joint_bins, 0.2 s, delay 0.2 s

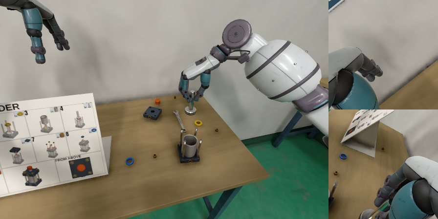R joints 94 46 -44 101 97 -87 -31, 707 -168 1048, 0 0 -100, 16 99 0, 8, tips 22 43 153, 34 71 154, 8 71 154. L joints 99 41 -24 106 53 -116 31, 742 306 1233, 0 0 -100, -100 0 0, 119, tips 21 14 152, 30 -130 154, 6 -130 154. Torso joints 399. Base. Camera 235 -8 1362, 78 -7 -62, -9 -100 0

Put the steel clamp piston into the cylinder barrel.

126 132 131 146 136 126 135 0 128 128 128 128 128 128 128 128 128 128 128 128 128 128 128 128 255 128 128 128 128 128 128 128 128 128 128 128 128 128
